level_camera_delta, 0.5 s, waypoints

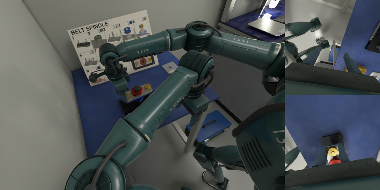R -140 461 386, -1 100 0, -43 0 90, 32. L 100 427 256, 0 100 0, -44 0 90, 74. Base. Camera 545, -9 77 64, 99 11 0

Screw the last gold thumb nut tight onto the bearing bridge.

R520501508500500501499 L500500500 B500500500
